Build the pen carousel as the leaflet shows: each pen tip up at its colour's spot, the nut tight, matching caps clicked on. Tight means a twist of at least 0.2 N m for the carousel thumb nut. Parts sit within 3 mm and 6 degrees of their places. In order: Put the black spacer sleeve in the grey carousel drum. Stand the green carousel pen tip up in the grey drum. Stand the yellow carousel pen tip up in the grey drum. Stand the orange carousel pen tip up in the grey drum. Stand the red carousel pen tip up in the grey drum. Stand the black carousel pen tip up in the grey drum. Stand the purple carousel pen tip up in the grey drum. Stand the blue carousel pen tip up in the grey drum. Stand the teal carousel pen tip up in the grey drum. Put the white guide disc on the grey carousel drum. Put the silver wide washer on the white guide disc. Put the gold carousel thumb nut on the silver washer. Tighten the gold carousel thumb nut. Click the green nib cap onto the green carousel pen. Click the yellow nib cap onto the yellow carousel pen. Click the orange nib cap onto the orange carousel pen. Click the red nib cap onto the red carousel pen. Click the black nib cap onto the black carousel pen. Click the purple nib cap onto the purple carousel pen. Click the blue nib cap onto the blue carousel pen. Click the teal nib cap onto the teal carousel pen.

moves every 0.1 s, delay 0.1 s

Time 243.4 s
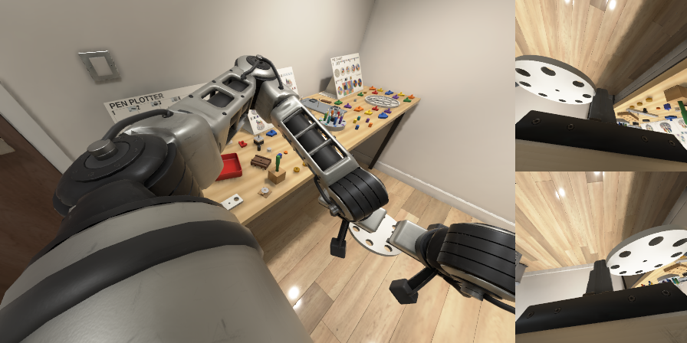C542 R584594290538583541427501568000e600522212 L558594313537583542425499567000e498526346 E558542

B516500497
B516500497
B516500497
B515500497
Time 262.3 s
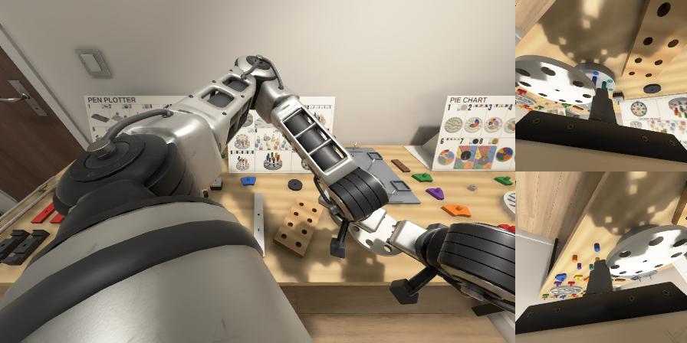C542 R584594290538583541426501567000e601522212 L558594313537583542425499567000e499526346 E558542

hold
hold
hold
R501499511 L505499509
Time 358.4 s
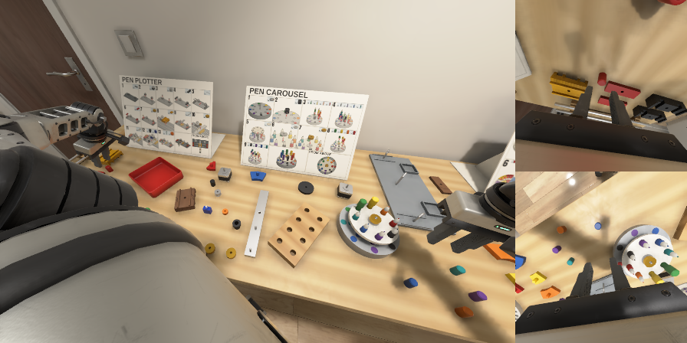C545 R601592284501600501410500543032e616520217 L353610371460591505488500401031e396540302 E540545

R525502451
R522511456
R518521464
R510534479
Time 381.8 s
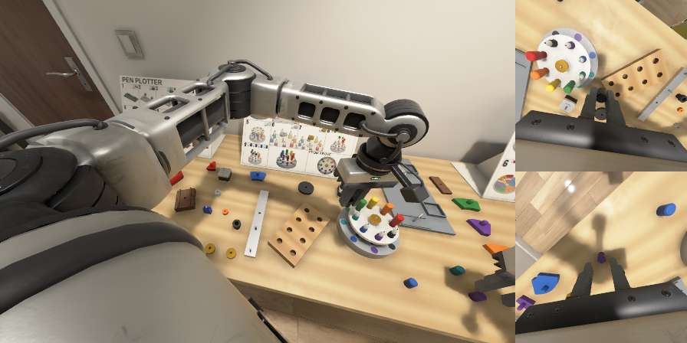C545 R627612267501600500420501560031e620529201 L560590309499600500400499495016e492531333 E540545

L549501479
L544504481
L537508484
L524512491
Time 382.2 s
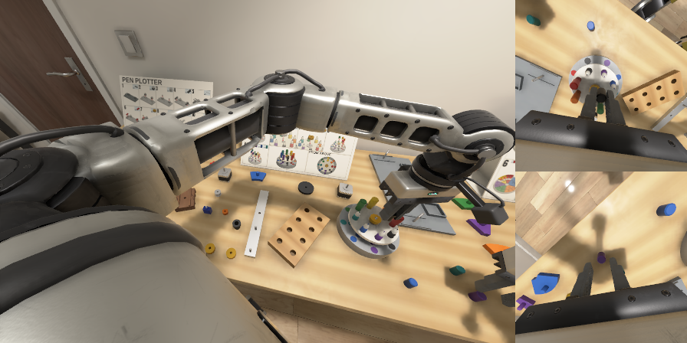C545 R627612267501600500420501560031e620529201 L581590300499600500400499495016e511532320 E540545

L511514497
L503510501
hold
hold
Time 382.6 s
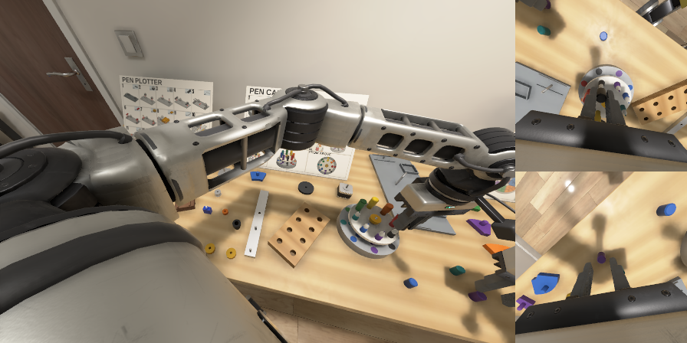C545 R627612267501600500420501560031e620529201 L587595298500600500400500495016e517535314 E540545

hold
hold
L499506500
L500513500
L500517500
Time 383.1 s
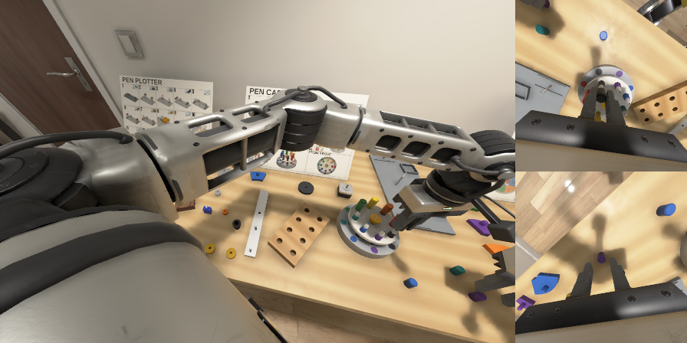C545 R627612267501600500420501560031e620529201 L587597298500600500400500495016e517535314 E540545

L500517500
L500516500
L500513500
hold
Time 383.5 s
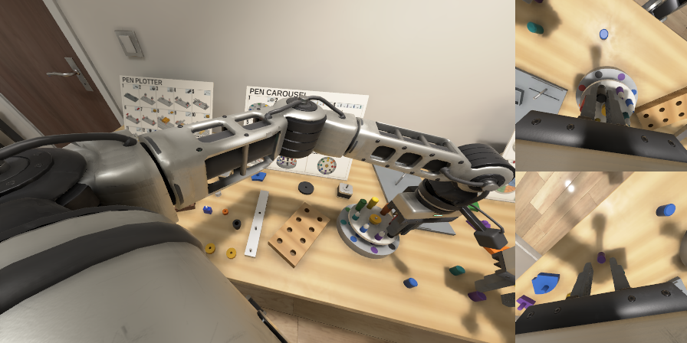C545 R627611267501600500420501560031e620530201 L587602298500600500400500495016e518539314 E540545

hold
L499505501
L499498501
L500492500
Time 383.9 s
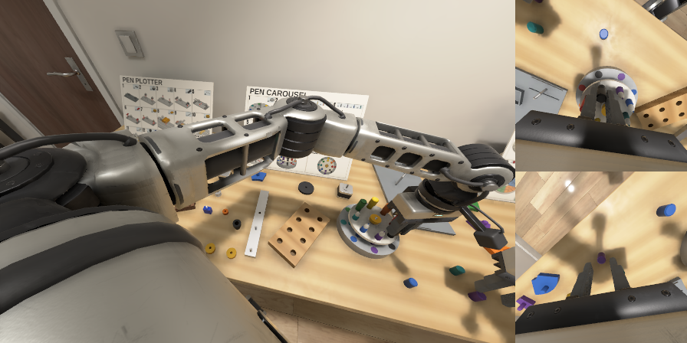C545 R627612267501600500420501560031e620530201 L587602298500600500400500495016e517538314 E540545

L500488500
L500491500
L500497500
hold
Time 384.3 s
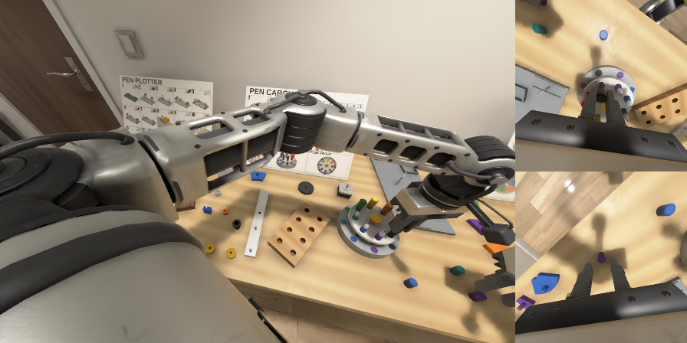C545 R627611267501600500420501560031e620529201 L587598298500600500400500495016e517537314 E540545

hold
hold
R500512500 L500504500
R500522500 L500507500
R500523500500500501500 L500509500
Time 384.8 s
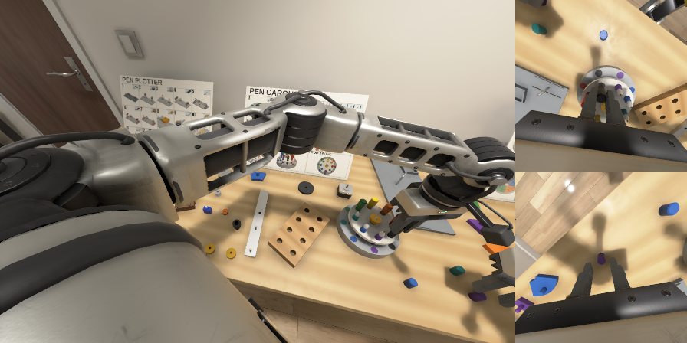C545 R627616267500600500420501560031e620532202 L587600298500600500400500495016e517537314 E540545

R500517501 L500507500500500500510
R499509500 L500504500500500500508
R500503500
hold
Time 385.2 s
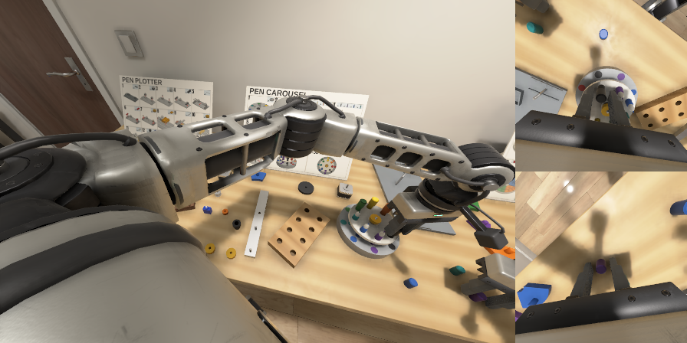C545 R626621267500600500420500560031e620534203 L587602298500600500400500495024e517538314 E540545

R500500500500500500469
hold
hold
hold
L500498500
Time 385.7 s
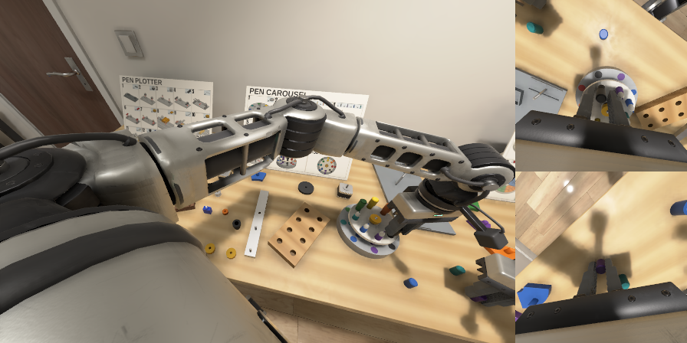C545 R627621267500600500420500560016e620534203 L587602298500600500400500495024e517538314 E540545

L500489500
R500498500 L497479501
R500489500 L482478503
R500477500 L465483505
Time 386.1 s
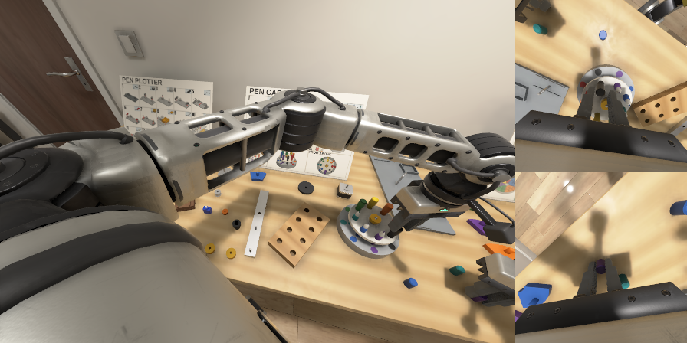C545 R626620267500600500420500560016e620534203 L586596298500600500400500495024e517536315 E540545

R500463500 L453490507
R499453500 L448496508
R498449501 L447500508
R494451504e499479497 L446501508
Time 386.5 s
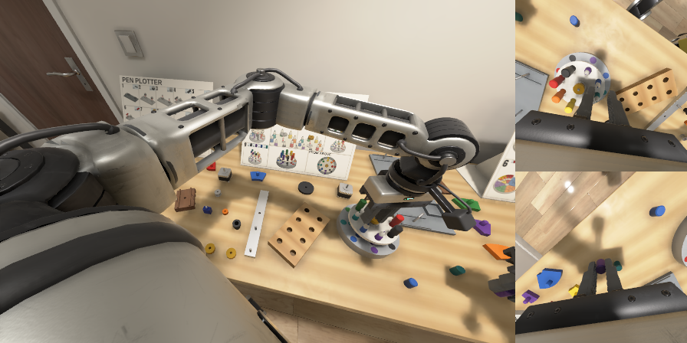C545 R626603267500600500420500560016e620528199 L566592301501600500400501495024e502533328 E540545

R480466512e498483508 L446501507
R464483521e497488520 L446501507
R456495526 L446501508
R454498528 L446501508
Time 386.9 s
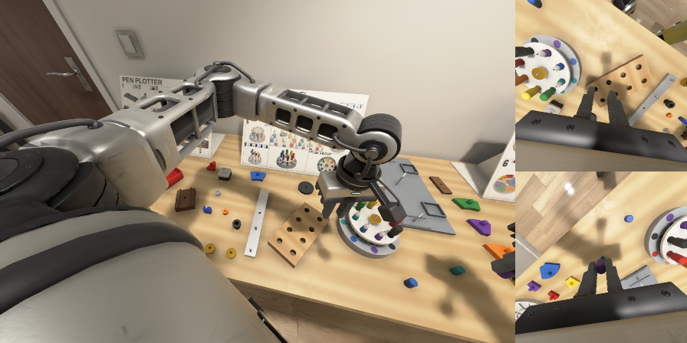C545 R616591274500600500420500560016e619521202 L544592304501600500400501495024e482532337 E540545

R453500528 L449501507
R454501528 L455501506
R454500527 L467501505
R454500527e485496538 L478501503e478496500
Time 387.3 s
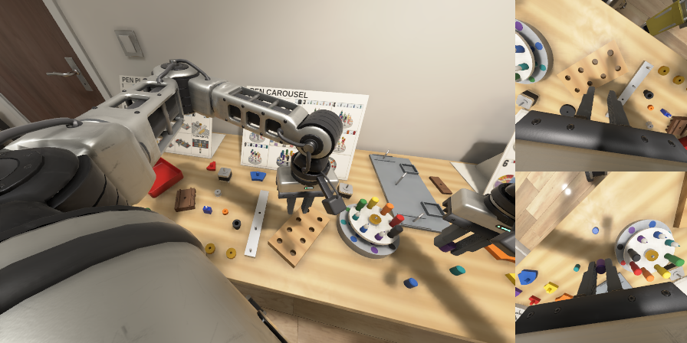C545 R594591287500600500420500560016e615520220 L523592307501600500400501495024e459532340 E540545

R458502525 L489501501
R464505522
R477510514 L500500500
R490512507
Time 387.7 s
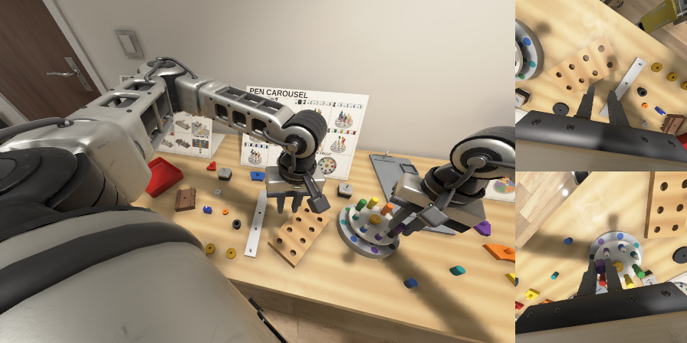C545 R579592295500600499420500560016e610520231 L520593307500600500400500495024e456531340 E540545

R497509502
R499504500
hold
hold
hold
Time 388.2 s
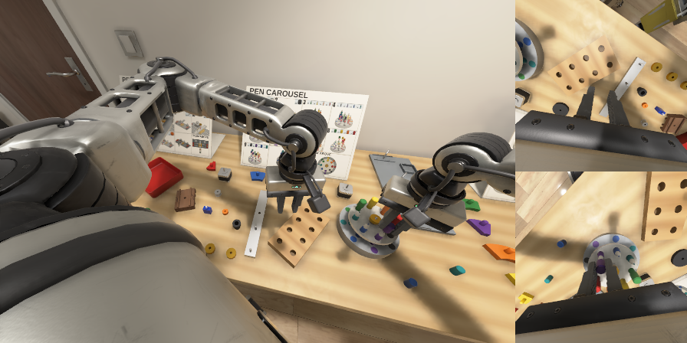C545 R578595296500600500420500560016e609522234 L520592308500600500400500495024e456531340 E540545

R500506500
R500513500
R500517500
R500517500
R500515500
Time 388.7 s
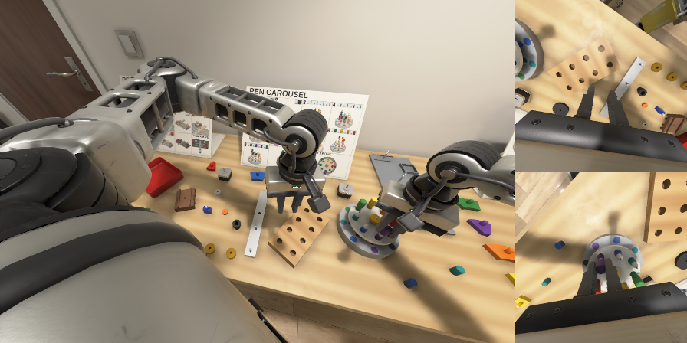C545 R578600296500600500420500560016e609524234 L520593308500600500400500495024e456531340 E540545

R500513500
R500513499
R500511499
R501505499
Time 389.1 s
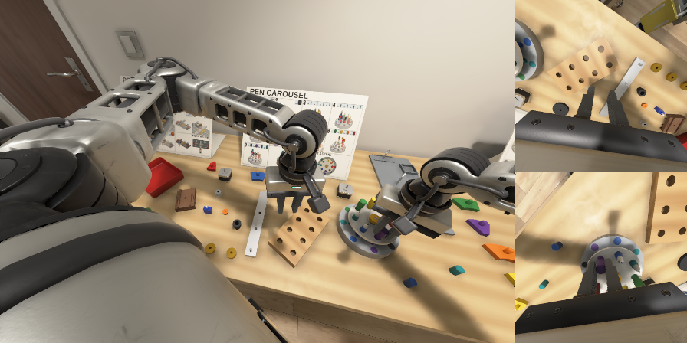C545 R578602297500600500420500560016e609525235 L520593308500600500400500495024e456531341 E540545

R501498499
R500492499
R500488500
hold
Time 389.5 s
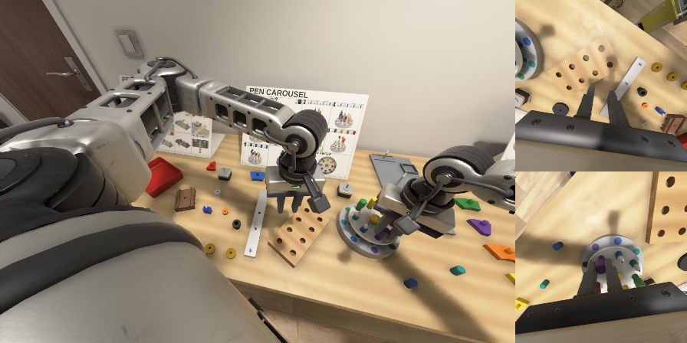C545 R578600296500600500420500560016e609524234 L520592308500600500400500495024e456531340 E540545

R500497500
hold
hold
hold
R500504500
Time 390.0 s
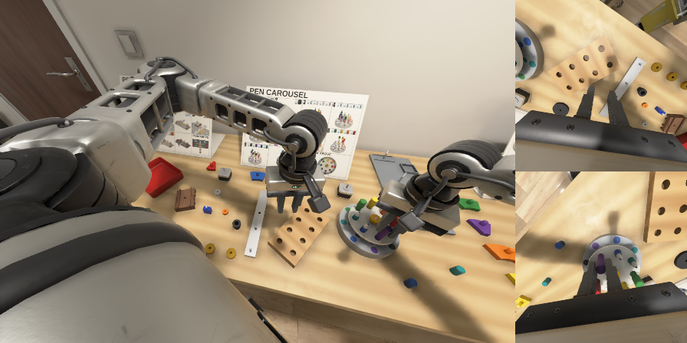C545 R578598296500600500420500560016e609524234 L520592308500600500400500495024e456531340 E540545

R500507500
R500509500
R500507500500500500510
R500504500500500500508
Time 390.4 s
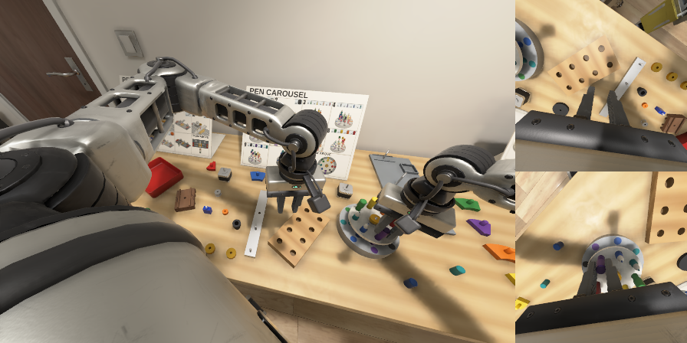C545 R578602296500600500420500560026e609525234 L520592308500600500400500495024e456531340 E540545

hold
hold
R500499500
R500490500
R502479497
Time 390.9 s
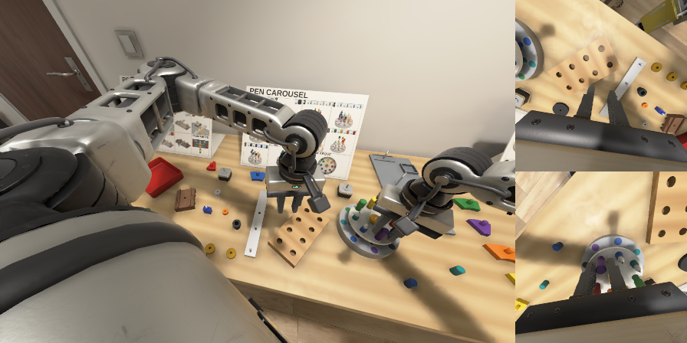C545 R578602296500600500420500560024e609525234 L520593308500600500400500495024e456531340 E540545

R509477486e508484483
R518482472e514485470
R525491462
R527499459
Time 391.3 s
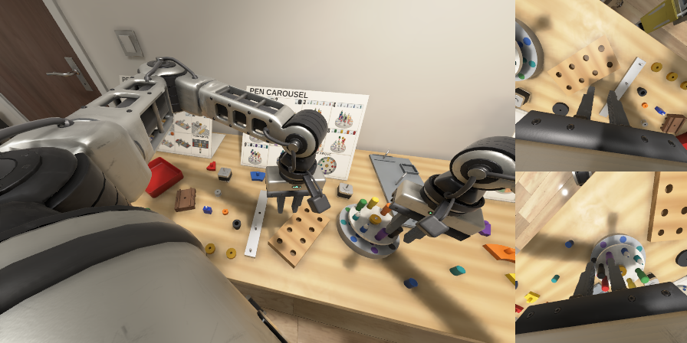C545 R582593290500600500420500560024e612520227 L520593308500600500400500495024e456531340 E540545

R524513464
R519525472500500500507
R510536484
R503539495
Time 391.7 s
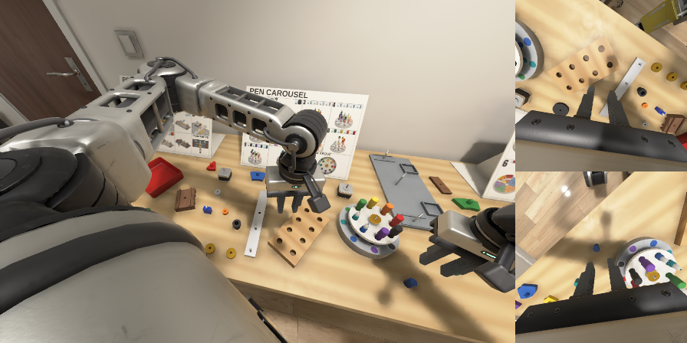C545 R593600274500600500420499560031e618524210 L520592308500600500400500495024e456531340 E540545

R500532500
R500520500
R500509500e499501504
hold
